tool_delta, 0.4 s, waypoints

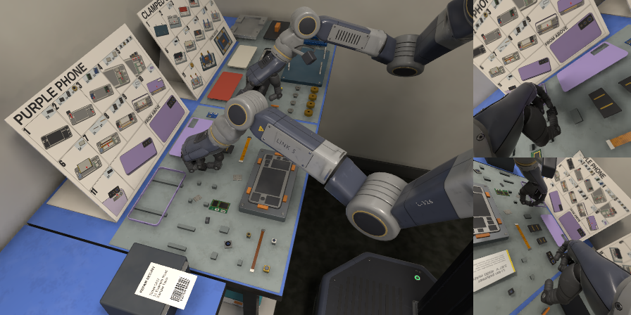R 55 569 785, 0 100 0, -96 0 -27, 26, tips 16 18 106, 17 75 107, 6 44 75, -10 40 66, -21 39 60. L -98 611 576, 0 100 0, 97 0 -22, 6, tips 18 -32 106, 18 -61 108, 6 -44 64, -10 -42 58, -22 -41 52. Base. Camera 636, -2 71 71, 100 3 0

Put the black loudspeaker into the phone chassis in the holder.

R500500500500500500499t500500500i500500500m500500500r499500500l500500500 L461591487500500505494t500497498i501504498m500500500r500500500l501501500 B500500500
